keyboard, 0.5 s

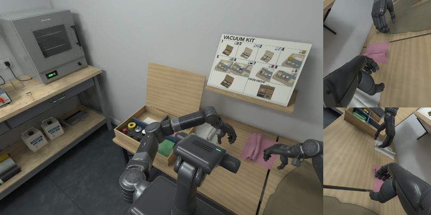R 508 780 535, 1 100 0, -56 1 83, 47, tips 15 16 124, 21 78 126, 4 78 125, -13 79 122, -28 81 109. L 318 785 685, -1 100 0, -100 -1 -4, 44, tips 15 -18 124, 21 -76 125, 4 -76 125, -13 -77 121, -28 -78 110. Base. Camera 903, -3 60 80, 100 6 0

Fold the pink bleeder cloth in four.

R> d1 x1 L> d85 f26 s14 q5 x1
